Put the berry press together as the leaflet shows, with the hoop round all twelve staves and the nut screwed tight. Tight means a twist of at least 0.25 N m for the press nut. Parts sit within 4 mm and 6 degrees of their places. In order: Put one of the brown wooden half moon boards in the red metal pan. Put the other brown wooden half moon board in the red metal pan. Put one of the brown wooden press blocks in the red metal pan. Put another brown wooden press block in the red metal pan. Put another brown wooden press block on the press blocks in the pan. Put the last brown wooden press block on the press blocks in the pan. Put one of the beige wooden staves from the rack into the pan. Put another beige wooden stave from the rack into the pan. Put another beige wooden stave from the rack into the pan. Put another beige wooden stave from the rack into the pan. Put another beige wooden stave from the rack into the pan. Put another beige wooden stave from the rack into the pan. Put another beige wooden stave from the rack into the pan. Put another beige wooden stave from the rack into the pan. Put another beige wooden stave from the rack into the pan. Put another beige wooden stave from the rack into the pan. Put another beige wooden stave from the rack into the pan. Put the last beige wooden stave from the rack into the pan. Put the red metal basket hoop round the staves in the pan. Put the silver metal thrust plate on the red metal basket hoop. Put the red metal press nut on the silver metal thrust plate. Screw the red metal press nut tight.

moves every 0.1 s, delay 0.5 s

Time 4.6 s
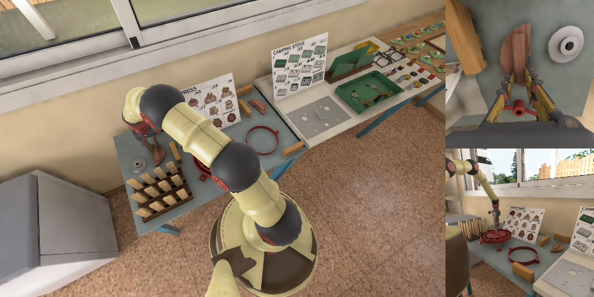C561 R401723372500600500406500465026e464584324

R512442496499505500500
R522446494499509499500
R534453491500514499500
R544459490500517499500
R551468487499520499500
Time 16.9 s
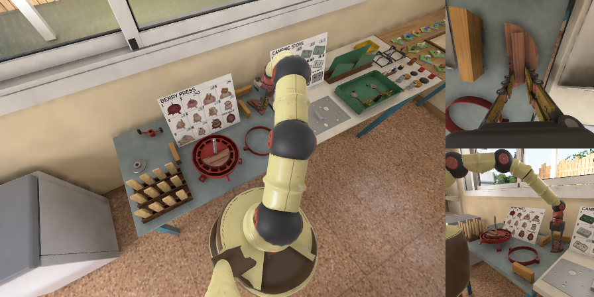C561 R563724447500600500580500560025e551593361

R484446481499491501500
R481449481499490501500
R479451479499489500500
R476456476499488500500
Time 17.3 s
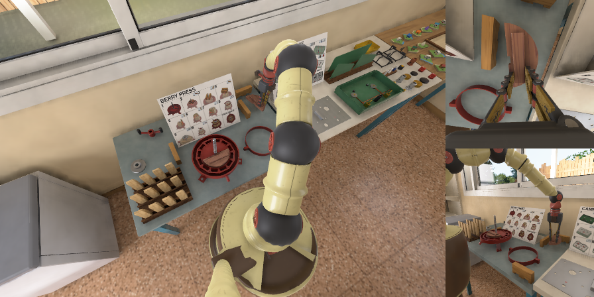C561 R559705443500600502575499566025e548577354

R470472470499484500500
R465490463499481500500
R461505461499480500500
R460508463500480501500
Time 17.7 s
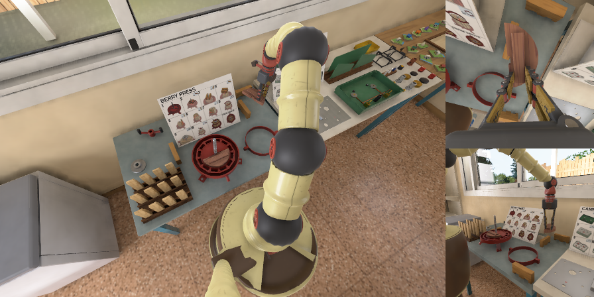C561 R552684436500600501565499576025e544562343

R461511462499480501500
R463511461500480501500
R464511460500480500500
R464511459500480500500
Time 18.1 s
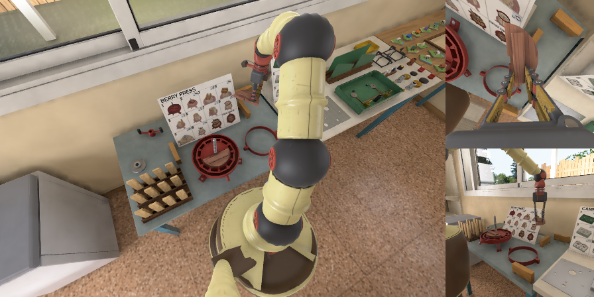C561 R538679423500600501544499590025e537552333

R464512460499480501500
R464514460499480501500
R464514461499480501500
R464513460500480501500
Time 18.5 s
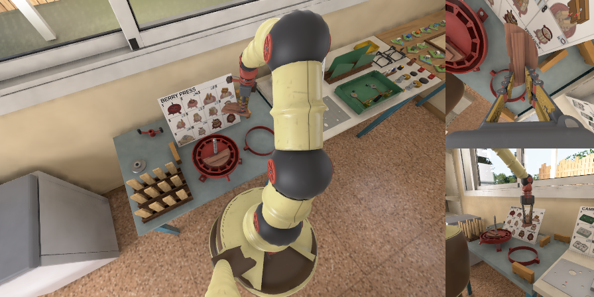C561 R522684407500600501516499599025e531548325

R466511462500480501500
R469511464499482501500
R477512469499486501500
R487512474500490501500
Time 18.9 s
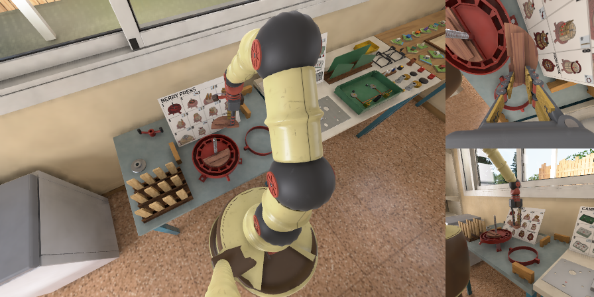C561 R506691391500600500487500599025e524546319

R497510480500494501500
R502507486
R504504492
hold
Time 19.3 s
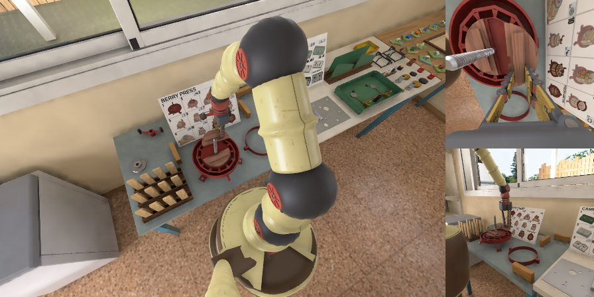C561 R493696377500600500463500593025e518546315

hold
hold
hold
hold
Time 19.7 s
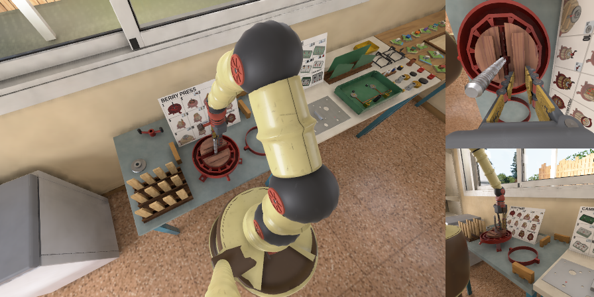C561 R492700370499600500457499591025e517546314

R502498500
R503499500
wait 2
R501498500
hold
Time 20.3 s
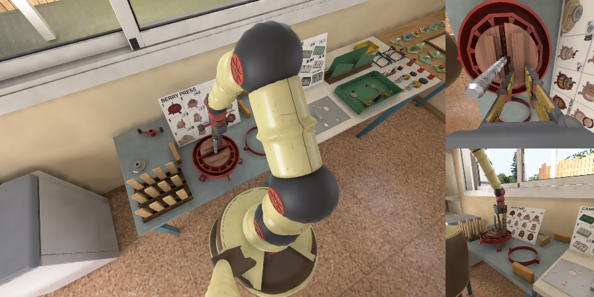C561 R492700370499600500458500591025e517546314

R501500497501500497500
R501503495502500495500
R501505495502500495500
R502505497
R502503496
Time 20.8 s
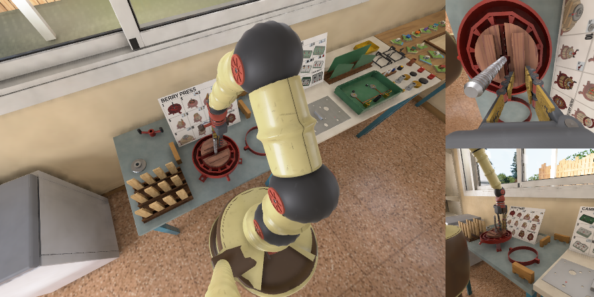C561 R493700370499600500458500591025e517546314

R503501495
R501499495
R499499497
R499501498499500502500
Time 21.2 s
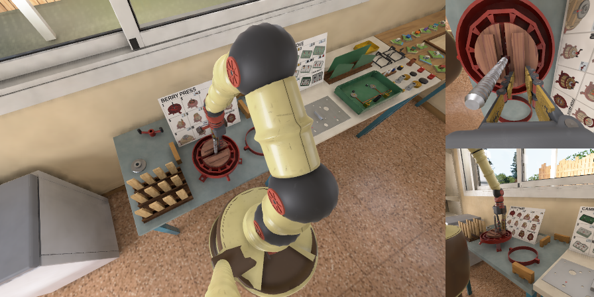C561 R493702369505600502458500591025e515547314

R501503499498500504500
R502504501498500504500
R501503502498500504500
R500501503
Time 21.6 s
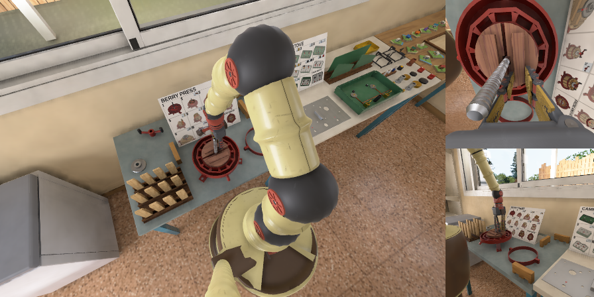C561 R493703368505600503458500591025e514547313

hold
hold
R501498499500500500500
hold
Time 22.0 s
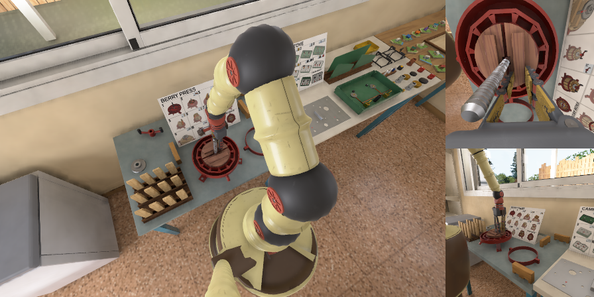C561 R493705368501600500457500590025e515549316

hold
hold
R501499499500500500515
R501499500500500500509
